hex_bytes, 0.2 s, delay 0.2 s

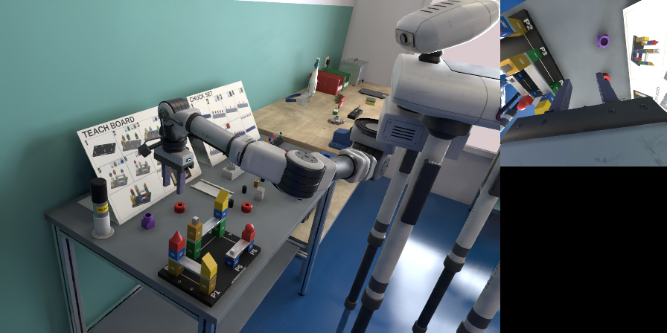R -156 538 853, 1 100 1, -80 0 60, 46. Base. Camera 1579, 6 47 88, 99 -12 0

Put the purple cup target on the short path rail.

8838BB9667FF7FE81C950800800800
